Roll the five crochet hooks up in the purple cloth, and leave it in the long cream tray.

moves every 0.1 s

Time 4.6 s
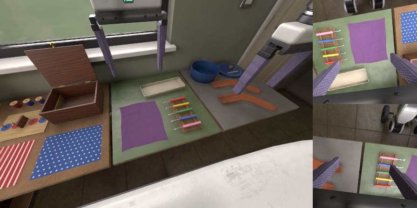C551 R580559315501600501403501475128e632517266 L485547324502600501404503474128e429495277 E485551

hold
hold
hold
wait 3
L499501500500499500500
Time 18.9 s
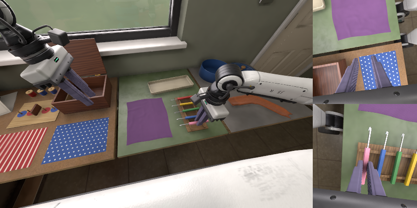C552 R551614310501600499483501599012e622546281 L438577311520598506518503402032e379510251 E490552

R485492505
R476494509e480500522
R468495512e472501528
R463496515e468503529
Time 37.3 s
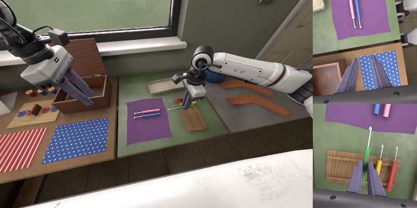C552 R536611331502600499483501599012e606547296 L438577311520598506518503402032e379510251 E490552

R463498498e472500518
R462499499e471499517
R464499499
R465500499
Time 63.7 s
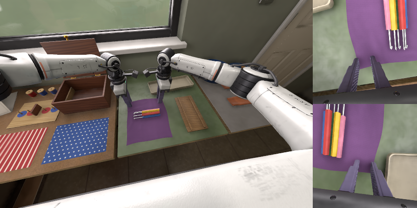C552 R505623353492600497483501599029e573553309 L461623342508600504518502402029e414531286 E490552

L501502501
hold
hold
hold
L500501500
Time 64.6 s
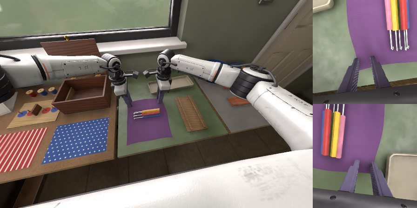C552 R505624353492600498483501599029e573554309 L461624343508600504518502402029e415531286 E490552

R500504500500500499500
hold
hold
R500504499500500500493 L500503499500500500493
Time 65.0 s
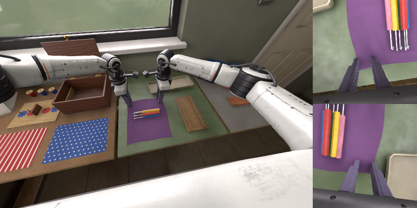C552 R505624353493600498483501599029e572553309 L461624343507600504518502402029e415531287 E490552

R500503499
R500503498 L501503498
R500504497500500500490 L501503497500500499490
R501503497 L500504497
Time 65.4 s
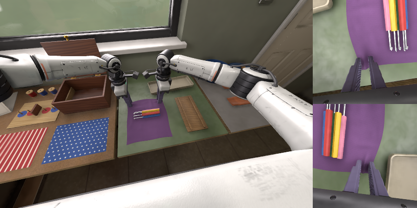C552 R504624352493600498483500599018e573553309 L461624342508600504518503402019e414531286 E490552

R501504498500500500497 L500503498500500500497
R501504498499501500493 L500503497500500500493
R501504497 L500504497
R501504497500500500497 L500503497499500500497
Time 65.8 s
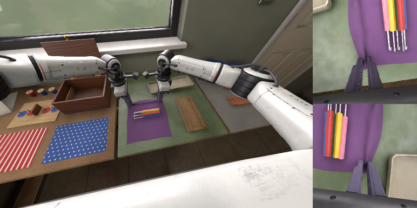C552 R505624351493600498483501599007e573554309 L461624341508600505518503402008e413531286 E490552

R501504497 L500503496
R501504497 L500504497500500500497
R501504497499500500500 L500504497
R501504497499500500497 L500503497499500500500
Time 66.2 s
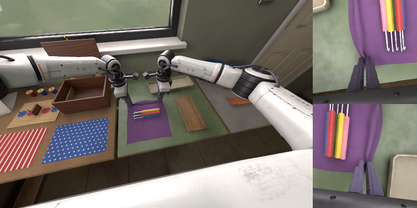C552 R505624351492600499483500599007e574554309 L462624341508600505518503402006e413530286 E490552

R501504497 L500503497
R501504497 L500503497
R501504496 L500503497
L499503497
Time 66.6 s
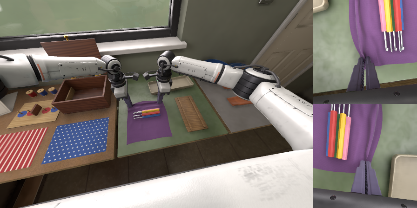C552 R505624350492600499483500599002e575554309 L462624340508600504518503402006e413530285 E490552

hold
hold
L500504499
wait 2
R502503499500500500500 L500502498501500500500
R502501498501500500500 L499501498
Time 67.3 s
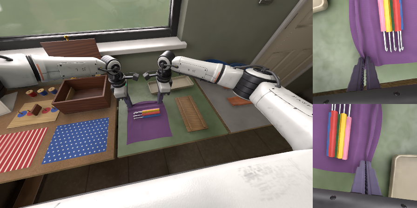C552 R505624350492600499483500599002e575554308 L462624339508600505518504402006e412530285 E490552

R503498498502500501500 L499498498503500500500
R503494498504501502500 L500494497504500500500
R502491498505501502500 L499491496505499500500
R502491499505500501500 L499491495506499500500
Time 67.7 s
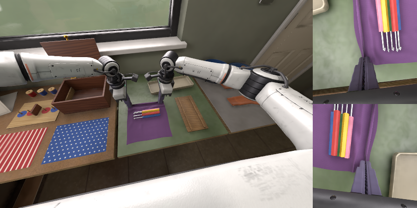C552 R506621348490599505484494598002e580553307 L462621338508599511519509402002e408526283 E490552

R502491497506500501500 L499491495507500501500
R503491495507501501500 L500490494507500502500
R503490493508501501500 L500490492508499502500
R502490492509501502500 L500491491509498502500
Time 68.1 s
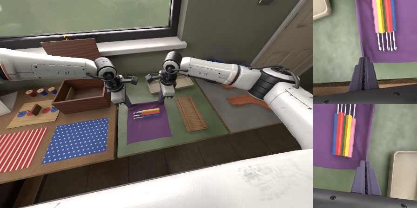C552 R506618347488598514485485598002e586552306 L462618336507598521519520404002e404520280 E490552

R502492491510502502500 L500492491509498502500
R503494491510502501500 L501493491509499502500
R503495491510501501500 L501495490510499502500
R503496490510501501500 L501496490510499502500
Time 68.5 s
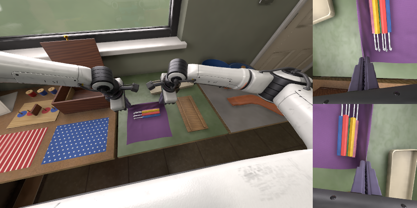C552 R507613342485594531487467594002e592552303 L463614331503593538520536409002e402515277 E490552

R503498489509501501500 L501497489510499502500
R503499489509501501500 L501498489509499502500
R502499490510501501500 L501499490509499502500e503499501
R503500490510502501500 L501500490510499502500
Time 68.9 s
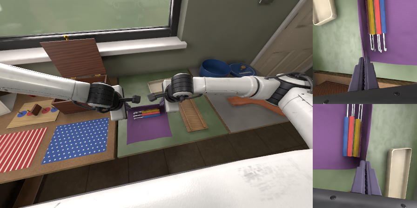C552 R508612337484588545489453588002e595554301 L464613326501586551520550416002e402514277 E490552

R503501490510502501500 L500501490510498503500
R502502490510501501500 L500503490510498502500
R502504491510501501500 L501504491510499502500
R502504492509501501500 L501504491509499502500
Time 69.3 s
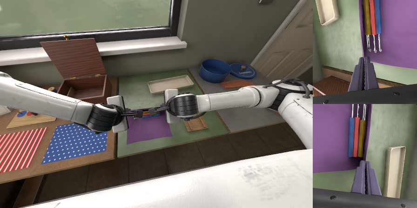C552 R509612333483579558492440579002e596558300 L464614322498577564520563425002e404519279 E490552

R502505493509501501500 L500505492508498502500
R499505493509501502500e496502501 L500505494508499502500
R491504490507500503500e482475518 L500505495508499502500
R494504492505500502500e468445530 L500505496506499502500
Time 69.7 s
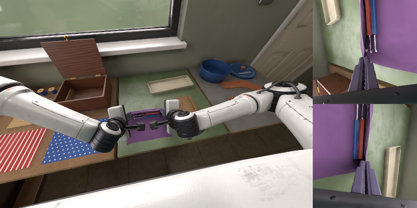C552 R507614329480570568495430571002e593556302 L464616319495568573520573434002e407526282 E490552

R506505499505501500500e463435526 L501504497505499501500e510509506
R509504502504502499500e464446517 L501502498505500501500
R506503501502501499500e469463509 L501501498503500501500
R503502500501501499500e483483504 L500501499
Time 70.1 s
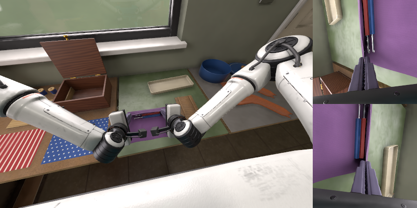C552 R509615328481566573496425566002e578533310 L465617319493563578519577439002e411529285 E490552

L500501500
hold
hold
hold
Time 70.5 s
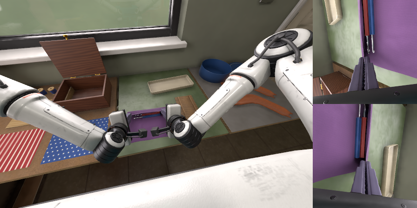C552 R509613337480565573495425566002e576530320 L465615327492563578520577440002e411526292 E490552

R501502499499500500500 L500501498
R502503497 L500502496
R502503496499500499500 L500503496499500500500
R502502497 L500503497
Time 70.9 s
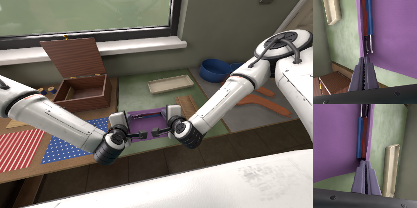C552 R510614336480566572495426567002e577530320 L465616326493563577520577439002e411527292 E490552

R501501498
R501501499
hold
hold
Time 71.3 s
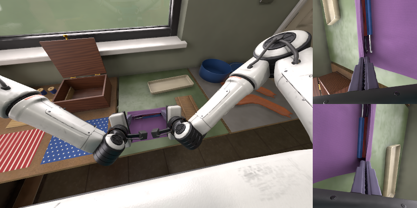C552 R510614336480566572495426567002e576530320 L465616325493563577520577439002e412527292 E490552

R501500501499501500506 L499500500500500500506
R501499501499500500512 L499499500500500500512
R500499501500500500500 L499498501
R499499501500500500512 L499498502500500500516
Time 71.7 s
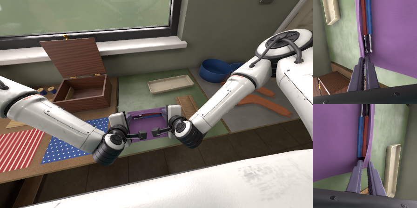C552 R510614336481567572495426568014e577530320 L465616325493563577520577439014e411527292 E490552

L500499501
hold
R500499499 L501500499
R501498498 L501499498499500500500
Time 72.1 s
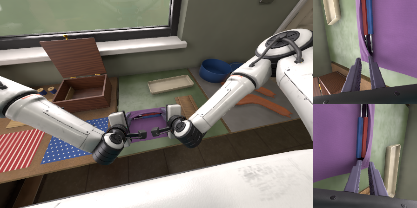C552 R510613336480567572495426568018e577530320 L465615325493563577520577439018e411527292 E490552

R501498496499500500500 L501497496
R501497493498500500503 L501496495498500500503
R501496492498500499500 L501496493498500500500
R501496493498500499504 L501496492497500499504
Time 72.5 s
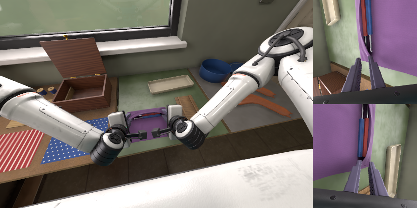C552 R510612333481569570495428569021e578529320 L465614323493565575520575437018e411525292 E490552

R501496492497500499500 L501496492497500499500
R501495492496499499500 L502495493496500500500
R501494493494499499500 L502495492494501499500
R502494493491499499504 L502495492492501498503
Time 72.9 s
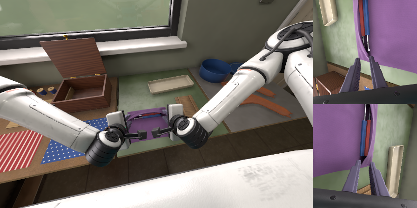C552 R511610330481573565493433574022e580525319 L466612319494571571521570432022e408522290 E490552

R502493492489499498500e512478494 L501493492489501498500
R502493490486499497500e512476493 L502493491486501498500
R501492490485499497500e514478492 L502493490485502498500
R501493492486499498500e513481492 L502493491486502498503
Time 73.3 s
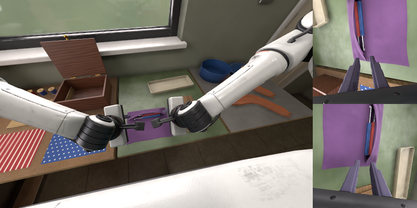C552 R512610317484586549490449586026e585518306 L467611307499583556520555419025e403517278 E490552

R501495493489499499500 L502494494490501498500
R501496496493499499505 L501496496493500498500
L500499498496500499500
R500499499499500500500
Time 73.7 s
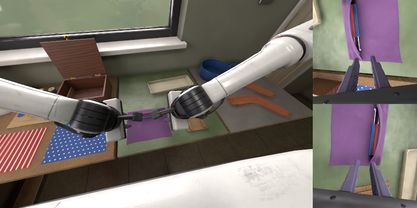C552 R512608315485591539488459591026e588515304 L467609305501589546521544413028e400513275 E490552

L500500500
R500500500500500500505
R500500501500500500505
R500500501500500500505
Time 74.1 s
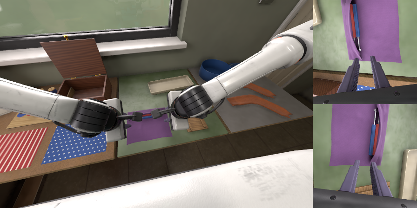C552 R512608315485591538489460591028e589515304 L467609305501589545521544413028e400513275 E490552

R500500500500500500497
hold
hold
R500500500500500500507
hold
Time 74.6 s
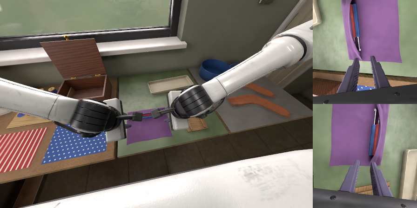C552 R512608315485591538489460591028e589514304 L467609305501589545521544413028e400513275 E490552

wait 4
R499500501501499499500 L498500499
R499499502501497498505 L496500498499500500500
R498497503501494496500 L493499497498501499500
R498497503502491495500 L491498495497501499500e488494489
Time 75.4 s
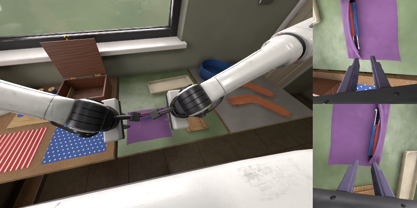C552 R511608316486591539483459590033e587513304 L466609304502590544520543412028e398513274 E490552

R497497503503489494500 L488497494497500499500
R497496505503488493500 L487496494496500499500
R497496506504487492500 L485496493495501498500
R496496505504486491505e486488500 L485497492495501498500
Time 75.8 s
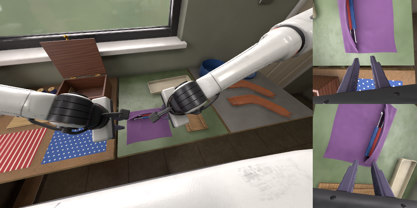C552 R510606318488591540465458584033e583510305 L461607301504592539521538410028e390511266 E490552

R495497506504487491500e485488500 L484497492495501499500
R495499506503487492500e487492500 L484498492495501499500
R494499507503487493500e488494501 L485498493495500498500
R493500508503487492506 L487498494494500498500
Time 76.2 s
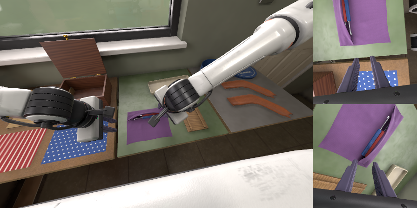C552 R507605321491589544441460570038e577505305 L453606297508595531520529407028e383511258 E490552

R492501509504486492500 L489498495495501499500
R490501510504486492504 L491499495495501499500
R489500512504486491500 L493499494495500499500
R488501513504485491503 L495500494494501499500
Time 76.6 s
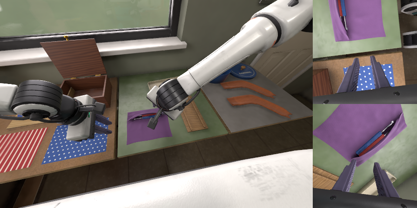C552 R502606325493588547422466553044e570504305 L449606295510597524520521404028e379512253 E490552

R488502513504484491500 L496500494493501499500
R488503513504484491503 L497500494493501499500
R487502513504485491500 L497500493494501499500
R488502512504486491500 L497500492494501499500
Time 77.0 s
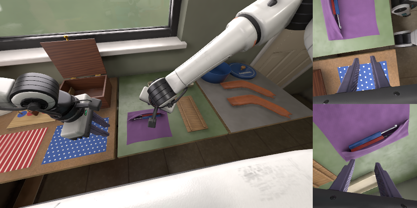C552 R496607330494586551408476530050e562504306 L447605292512598514518511402028e378512252 E490552

R489502511504487492500e484497498 L498500493494501499500
R490503509503487493503e486497498 L499500494494501499500e502498501
R492503507503488493500 L500500495496500500500
R493503505503490494500 L500500497498500500500
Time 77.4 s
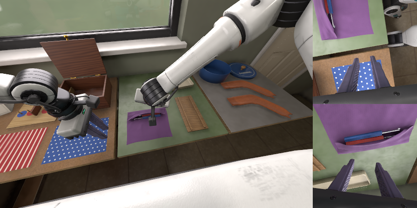C552 R492608334493584553402485512053e556502305 L447605290513599506518503402028e378512252 E490552

R494505502503491495500
R495506500503491495500
R496507500502491495500e496508503
R496508500502492495500e500514506
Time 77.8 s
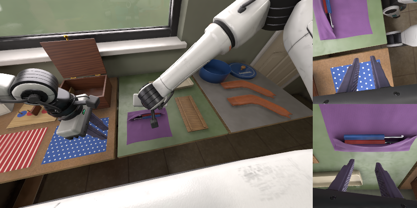C552 R490611334493582556400494495053e552504306 L447605289513599505517502402028e378512252 E490552

R496508500502493496500e498512504
R496507500502493496500
R497506499501495497500
R498504499501497498500
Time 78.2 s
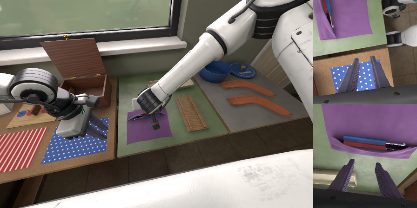C552 R488614334492582557401501485053e551508307 L447605289513599505517502402028e378512251 E490552

hold
R500500500500500500500
hold
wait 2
R500501498
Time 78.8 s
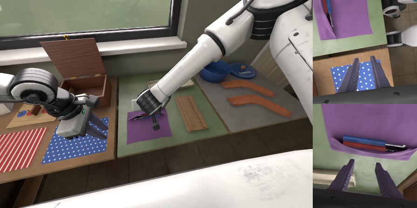C552 R488615334492581558401501484053e550508307 L447605289513599505517502402028e378512251 E490552

R501503497
R501503495
R501503493
R501502492
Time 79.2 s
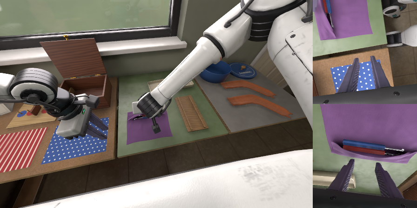C552 R488616331492581558401501484053e549509307 L447605289513599505517502402028e378512251 E490552

R501501493
R501501494
R501501494
R501501494
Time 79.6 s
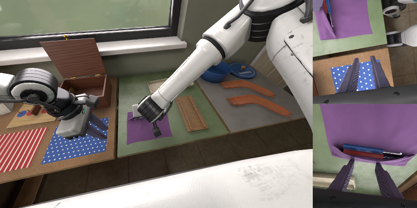C552 R489616329492581558401501484053e549509307 L447605289513599505517502402028e378512251 E490552

R501500493
R501500494
R501500495
R501501495
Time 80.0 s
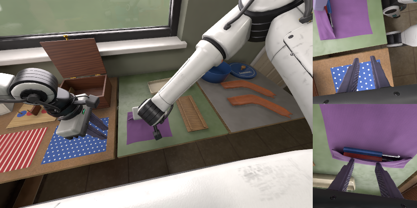C552 R489616326492581558401501484053e549509307 L447605289513599505517502402028e378512251 E490552

R501501495
R501502495
R501504496
R501504496
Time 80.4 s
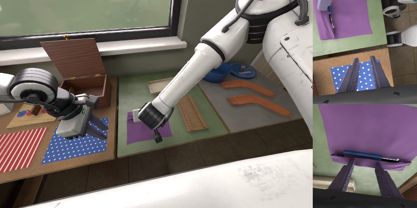C552 R490618324492581558401501484053e548510307 L447605289513599505517502402028e378512251 E490552

R501504495
R501503495
R500503496
R500503496
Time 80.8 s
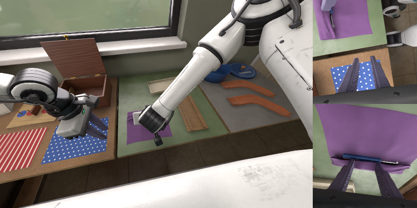C552 R490619322492581558401501484053e547511307 L447605289513599505517502402028e378512251 E490552

R501504495
R501504495
R501503495
R501502495
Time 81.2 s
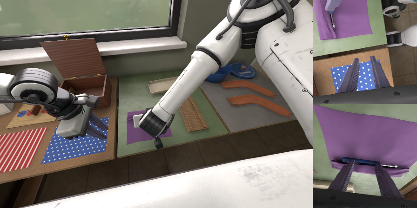C552 R490620320492581558401501484053e546512307 L447605289513599505517502402028e378512251 E490552

R501501495
R501501495
R501500495
R502498494
